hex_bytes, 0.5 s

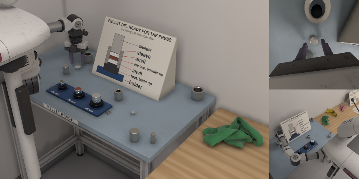R -295 955 1760, -2 100 0, 97 2 -24, 47. Base. Camera 992, 0 54 84, 100 0 0

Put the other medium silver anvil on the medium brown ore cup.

80580E9018017F8801C80800800800
